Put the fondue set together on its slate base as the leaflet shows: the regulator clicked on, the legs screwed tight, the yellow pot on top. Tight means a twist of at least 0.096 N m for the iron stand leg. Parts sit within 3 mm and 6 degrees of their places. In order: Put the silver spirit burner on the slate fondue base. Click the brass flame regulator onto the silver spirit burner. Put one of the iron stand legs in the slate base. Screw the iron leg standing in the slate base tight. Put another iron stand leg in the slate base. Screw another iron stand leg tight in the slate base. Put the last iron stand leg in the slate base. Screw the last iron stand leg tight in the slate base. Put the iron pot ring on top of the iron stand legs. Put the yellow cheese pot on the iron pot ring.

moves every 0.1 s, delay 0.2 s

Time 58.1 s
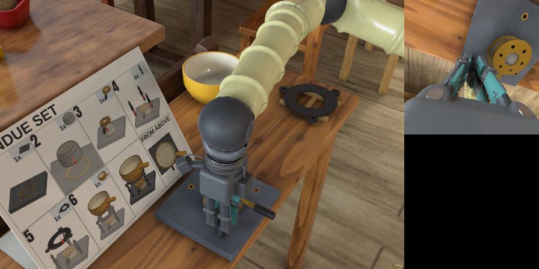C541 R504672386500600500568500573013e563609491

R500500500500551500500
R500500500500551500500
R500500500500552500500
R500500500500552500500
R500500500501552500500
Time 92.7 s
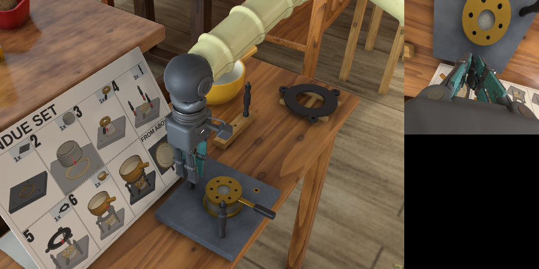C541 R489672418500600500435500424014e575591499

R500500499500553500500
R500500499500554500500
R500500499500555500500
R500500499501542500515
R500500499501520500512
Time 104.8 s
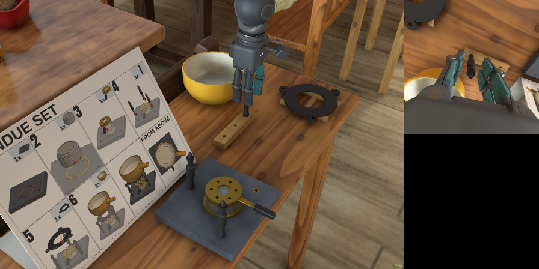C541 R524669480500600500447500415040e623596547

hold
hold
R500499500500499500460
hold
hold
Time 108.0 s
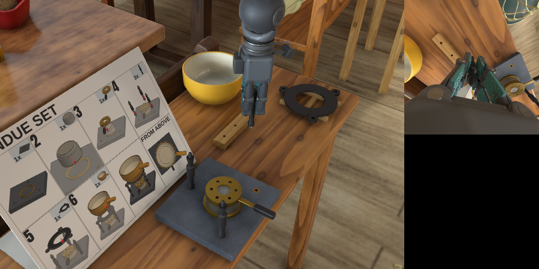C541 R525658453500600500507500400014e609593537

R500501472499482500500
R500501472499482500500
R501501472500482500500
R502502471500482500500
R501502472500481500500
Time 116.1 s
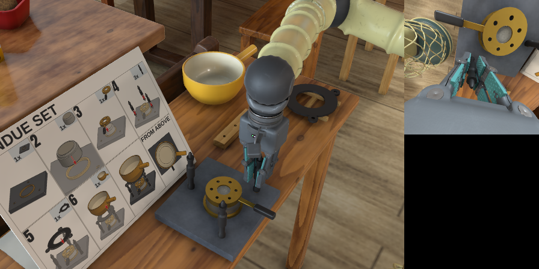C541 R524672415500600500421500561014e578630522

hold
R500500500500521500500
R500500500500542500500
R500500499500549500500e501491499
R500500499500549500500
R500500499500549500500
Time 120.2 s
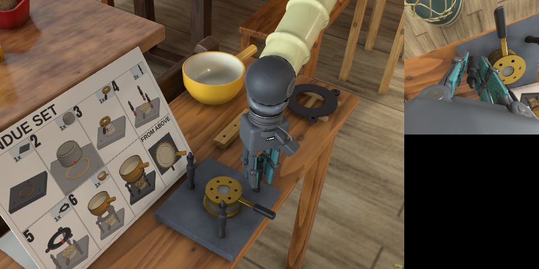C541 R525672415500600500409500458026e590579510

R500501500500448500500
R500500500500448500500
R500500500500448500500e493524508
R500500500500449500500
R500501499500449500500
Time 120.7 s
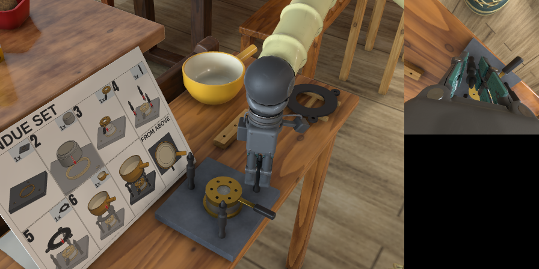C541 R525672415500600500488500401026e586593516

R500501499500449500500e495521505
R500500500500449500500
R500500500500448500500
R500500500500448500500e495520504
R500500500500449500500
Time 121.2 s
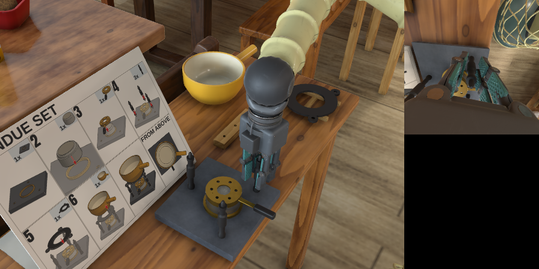C541 R525672415500600500576500435026e583605520

R500501500500449500500
R500500499500449500500
R501500499500449500500e496516501
R500500500500449500500
R500501500500448500500e496515500
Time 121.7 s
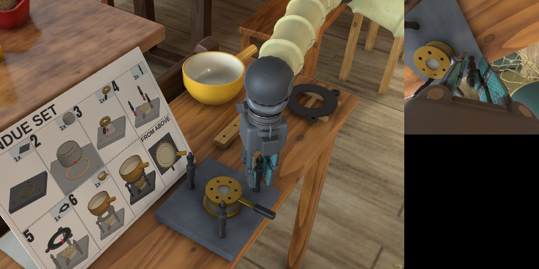C541 R524672415500600500596500528026e581614521

R500500500500448501500
R500500499500449501500e496515499
R500500500501449500500
R500500500501449500500
R501500499500449500500e497515500
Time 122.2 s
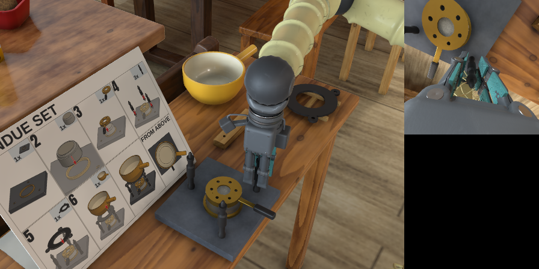C541 R524672415500600500520500598026e579624522

R501500499500448500500
R500501500500448500500
R500500499500459500500
R500499499500480500500
R500500500500495500500
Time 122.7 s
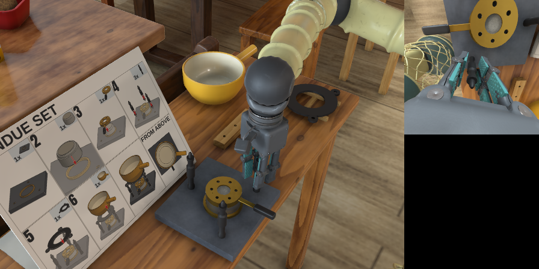C541 R524672415500600500431500572026e578630522

hold
R500500500500500500474
hold
hold
hold
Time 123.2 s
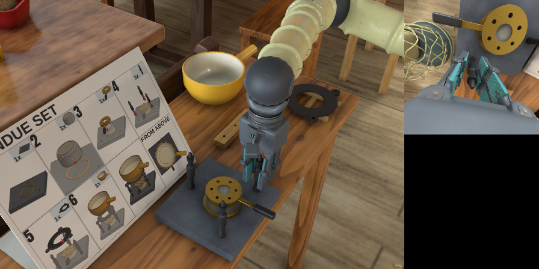C541 R524672415500600500423500564018e578630522

hold
hold
R500500499500521500500e499499498
R500500499500542500500
R500500499500549500500
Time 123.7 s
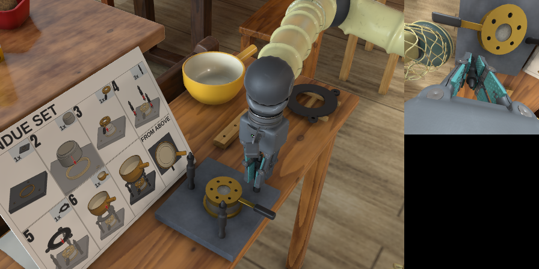C541 R524672415500600500426500568014e578630522

R500500499500550500500e502489500
R500500499500550500500
R500500500500549500500
R500500500500550500500e502489499
R500500499500551500500
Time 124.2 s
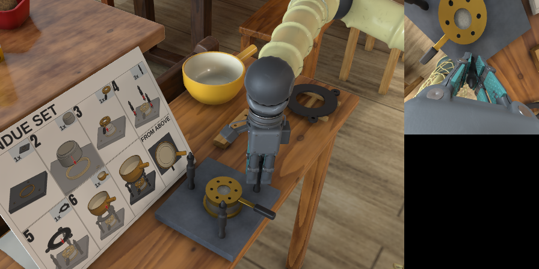C541 R524672415500600500520500598014e579623522

R500500499500551500500
R500500499500552500500e503487500
R500500499500552500500
R500500499500552500500
R500500499500552500500e503486498
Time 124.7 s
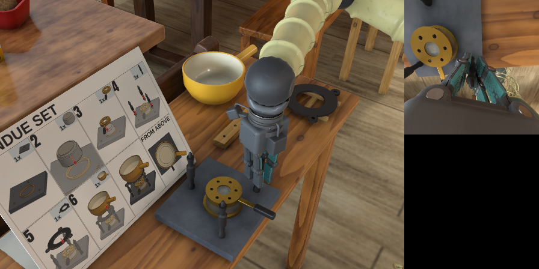C541 R524672415500600500593500537014e581615521

R500500500500552500500
R500500500500551500500
R500500499500551500500
R500500499500552500500e504483497
R500500500500552500500
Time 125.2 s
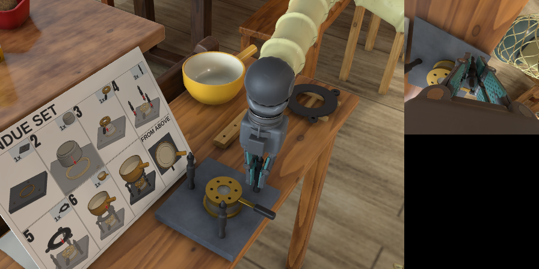C541 R525672415500600500587500451014e582608520

R500500500500552500500
R500500500500552500500
R500500500500552500500e505481494
R500500500500552500500
R500500499500552500500
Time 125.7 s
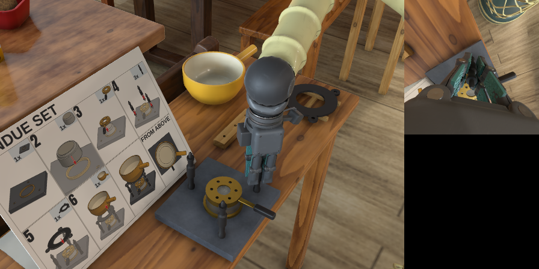C541 R525672415500600500496500400013e586595517

R500500499500552500500
R500500499500551500500e505478489
R500500499500552500500
R500501499500553499500
R500501499500554499500
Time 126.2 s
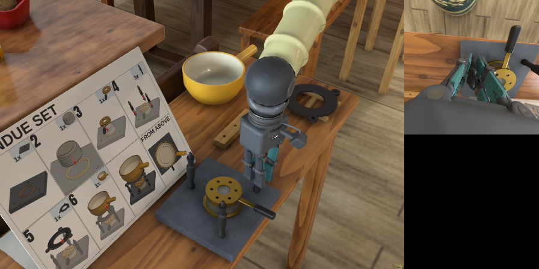C541 R525672415500600500414499449014e589582511

R500501499501555500500e508473482
R500501499501542500515
R500501500500519500512
R500500500500505500500
hold
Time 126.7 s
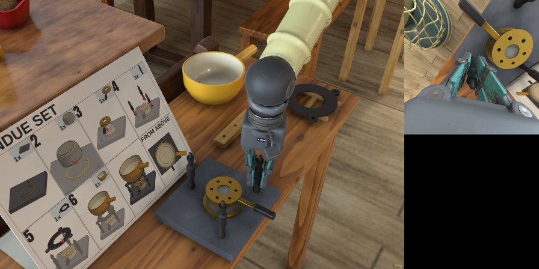C541 R524672414500600500403500525022e592571505

R500499500501487500500
R500500500500465500500
R500501500500450499500
R500500500500446500500
R500500499500446500500e491529516
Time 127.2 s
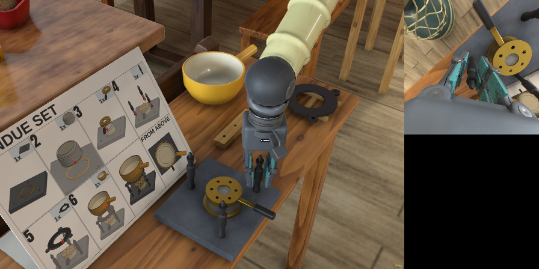C541 R525672415500600500400500492026e591574507

R500500500500447500500
R500501501500448500500
R500500500500448500500
R500500499500448500500e493524508
R500500499500449500500
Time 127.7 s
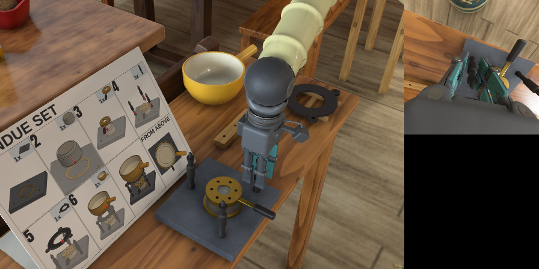C541 R525672415500600500455500411026e587589515

R500501500500449500500
R500500499500448500500e494522506
R501500500500448500500
R500500500500448500500
R500500500500448500500e495519503
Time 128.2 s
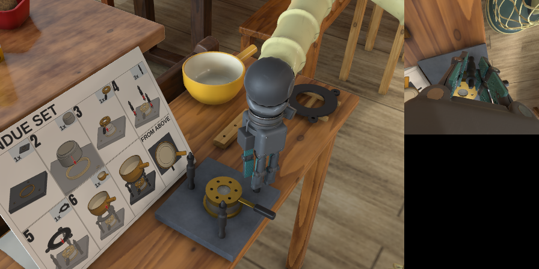C541 R525672415500600500558500419026e583603519

R500500499500449500500
R500500500500449500500
R500500500500448500500e495518501
R500500499500448500500
R500501500500448500500
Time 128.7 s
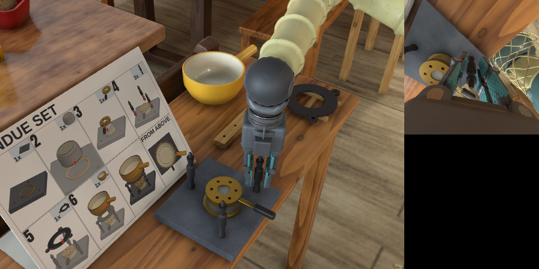C541 R525672415500600500600500495026e582611521

R500500500500448500500e496517501
R500500500500449500500
R500500500500449500500
R500500499500449500500
R500500499500450500500e497513500
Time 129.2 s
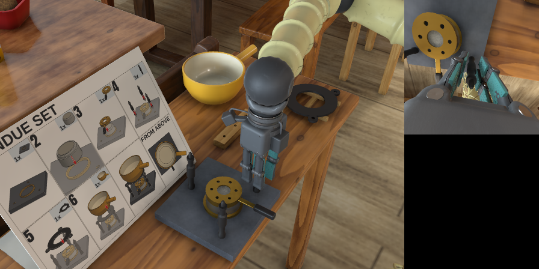C541 R524672415500600499559500581026e580620522

R500500500500450500500
R500500500500450500500e498513501
R500500499500451501500
R500501499501451501500
R500500500501454500500e498510500
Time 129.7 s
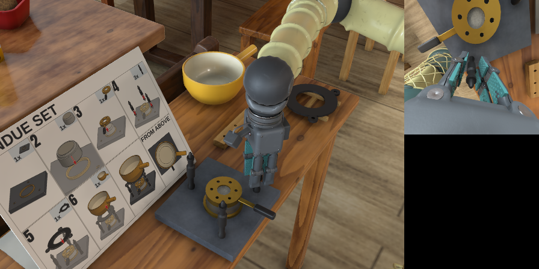C541 R524672415500600499459501591026e578628522

R500500500500471500500
R500500500
hold
R501500499500500500474
hold
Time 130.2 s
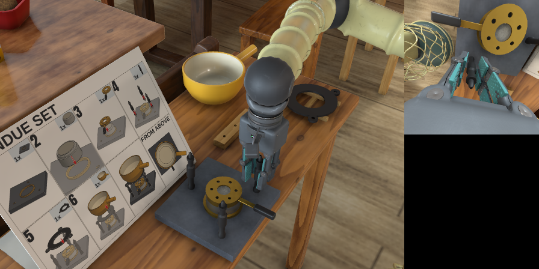C541 R524672415500600500424500564026e578631522

R500500500
hold
hold
hold
R500500500500521500500
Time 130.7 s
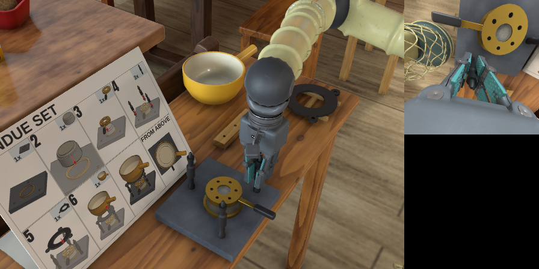C541 R524672415500600500423500564014e578631522

R500500500500543500500e501491499
R500500500500549500500
R500500500500549500500
R500500500500550500500e501491499
R500500500500550500500
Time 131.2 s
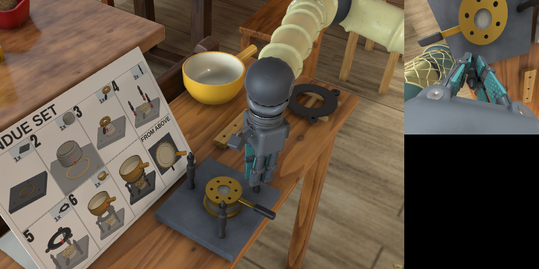C541 R524672415500600500483500598014e579626522

R500500500500549500500
R500500499500549500500
R500500500500550499500e502488499
R500500500500551500500
R500500500500551500500
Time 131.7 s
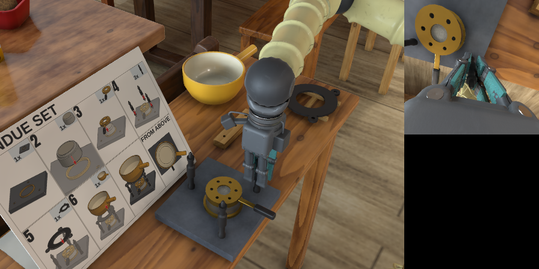C541 R524672415500600500563500578014e580621522

R500500500500552500500e502487497
R500500500500552500500
R500500500500552500500
R500500499500552500500e503484497
R500500499500551500500
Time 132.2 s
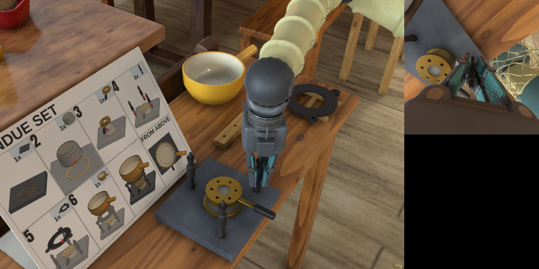C541 R525672415500600500598500480014e582611521

R500500500500551500500
R500500499500552500500
R500500499500552500500e504482495
R500500499500552500500
R500500500500552500500
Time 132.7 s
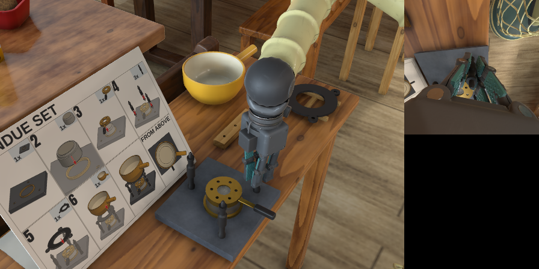C541 R525673415500600500546500411014e584603519

R500500500500552500500e505480493
R500500499500552500500
R500500499500551500500
R500500499500552500500
R500500499500553499500e506477489
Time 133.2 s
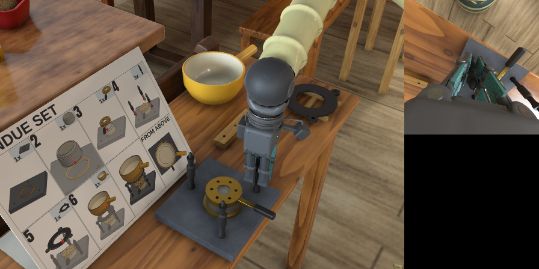C541 R525673415500600500450500413013e586592516

R500500500500554499500
R500500500500555500500
R500500499501555500500e508472483
R500500499501545500500
R500500499501523500500
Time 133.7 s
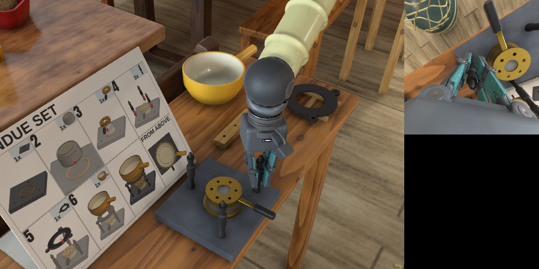C541 R525673415500600499400500496015e590578509

hold
R500499500
R500499500499500500500
hold
R500499500500500500526
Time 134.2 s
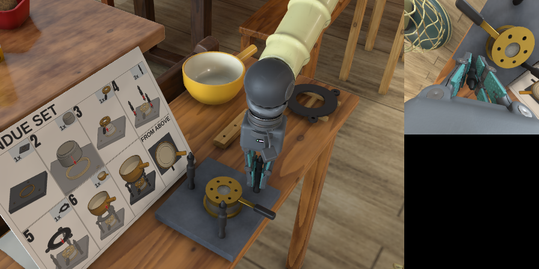C541 R524673415500600500404500527014e592572505

hold
hold
R500500500
hold
hold
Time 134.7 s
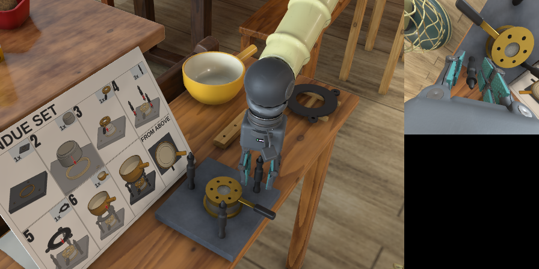C541 R524673415500600500404500527040e592572505

R500488500
R501475500
R501465500e511489503
R501462500500499500500e512490503
R501468503500497500500e512491504
R504477506500493500500e510496508
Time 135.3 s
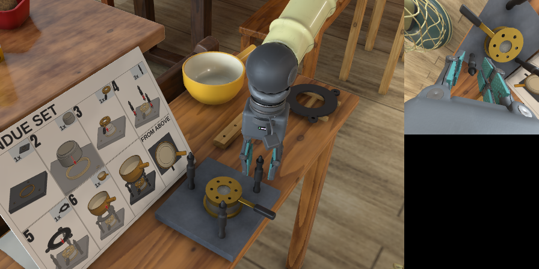C541 R525663415500600500404500527040e595569505

R508486511500488500500e510502515
R511492516500484500500
R512495518500482499500
R512497517500482499500
R512500517500482500500
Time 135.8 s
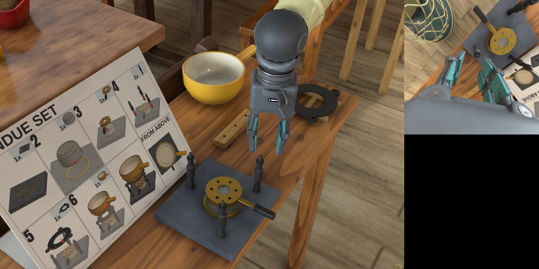C541 R529651420500600500400500506040e603568514

R512501517500482500500
R513502517500481500500
R513502517501481500500e510514520
R513502517501482500500
R512502517500482499516
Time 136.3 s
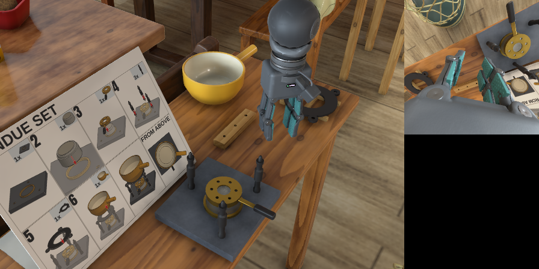C541 R536651430499600500405499470040e609575525

R512503517500482499500
R512504517500482500500
R513504517500482500500
R513504518500482500500
R513505517501482500500e512516518
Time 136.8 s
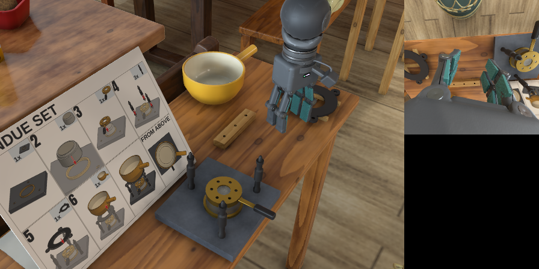C541 R542653439500600500419500442056e615580534

R513505517501482499500
R512505518500481499500
R512505517500481500500
R512505517500482500500
R512504517500482500500
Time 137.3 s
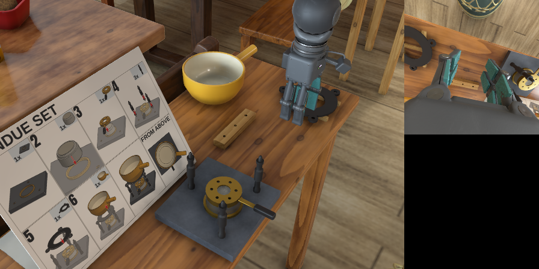C541 R550656450500600500447500415056e625590545

R512504517500482500500
R513505517501482499500e515516514
R513505517501482499500
R512505517500482500500
R513505517500482500500
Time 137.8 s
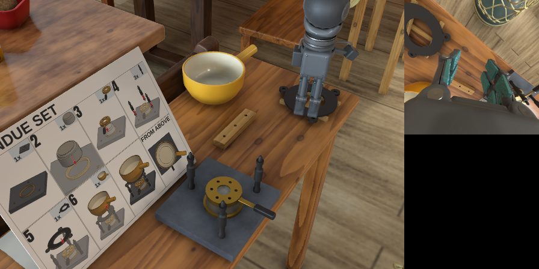C541 R557658458500600500476500403056e632596552

R513505518500482500500
R512505517500482500500
R513506517501482499500e518515511
R513506517501482499500
R512505517500481500500
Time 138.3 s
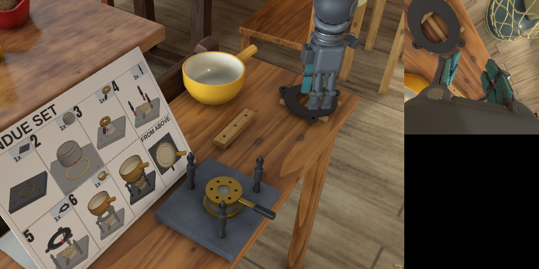C541 R565661469499600500515500401056e646606560

R512505517500481500500
R513506517500482500500
R512507517500482500500
R512508516500482500500e519516507
R512509516501482499500
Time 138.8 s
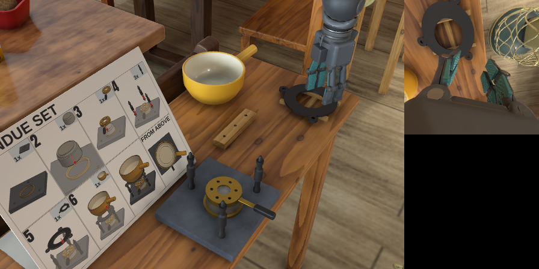C541 R572665479499600500549500413056e658613564

R512510517501482499500
R511510516500483500500
R510511515500485500500
R508514511500489500500
R504515505500494500500
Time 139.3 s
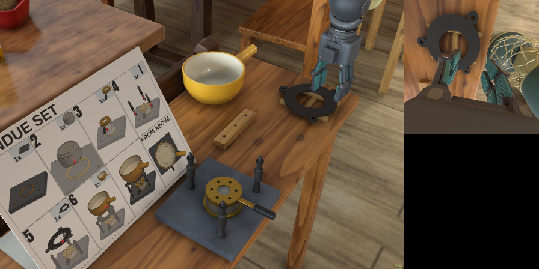C541 R578669487500600500573500432056e667619567

R502511502500497500500
R500507500
hold
hold
R500500500
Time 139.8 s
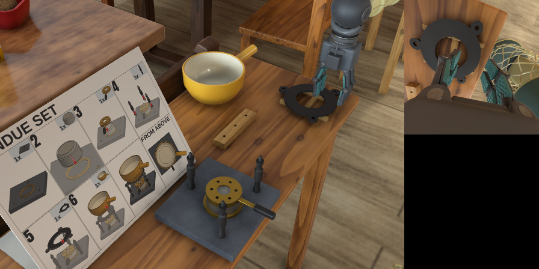C541 R580676491500600499581500441056e672624568

hold
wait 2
R500507499e499507501
R500515499
R500518500
R500516499
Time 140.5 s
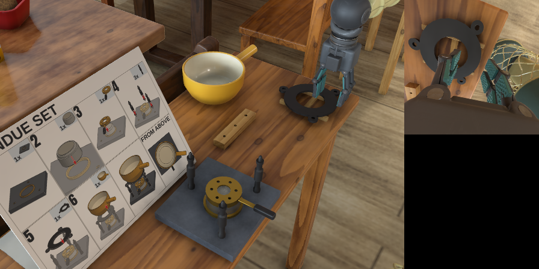C541 R580677491500600500581500441056e672625568

R500513499
R500510500
R500505500
hold
hold
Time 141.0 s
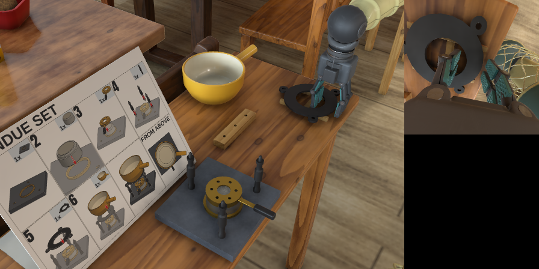C541 R580686491500600499581500441056e671629569

R500500500501500500460
R500500500501500500460
R500499499500500500460
R500499499500500500461
hold
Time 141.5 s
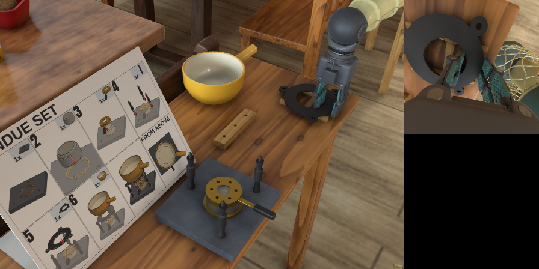C541 R580686491500600500581500441038e671628569

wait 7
R500491500
R499482500
R499474500e501491499
R500469499e501491499
R500474499e500489498
